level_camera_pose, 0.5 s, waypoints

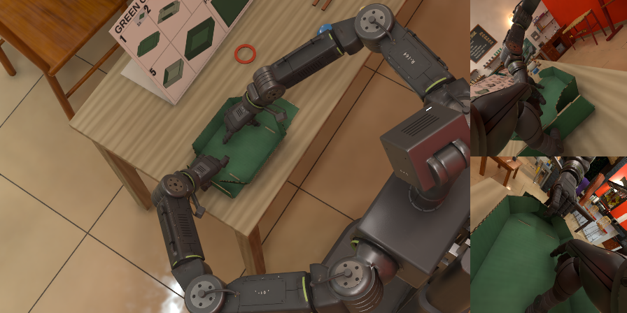R -115 1700 714, -3 100 -1, -88 -3 -48, 65, tips 13 -16 100, 13 87 104, 5 37 62, -8 34 55, -18 33 50. L -171 1674 589, 16 97 18, -64 24 -73, 31, tips 13 -9 91, 13 -69 91, 5 -37 63, -8 -34 56, -18 -33 50. Base. Camera 1709, -7 93 36, 100 8 0
R471925428497600499412497452065t500500500i500500500m500500500r500500500l500500500 L457919397516597518436524427031t500500500i500500500m500500500r500500500l500500500 B500500500

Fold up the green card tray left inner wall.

R472928429500600500412500452050t503503501i501488503r501500500 L457920398516597518436524427030t500501499
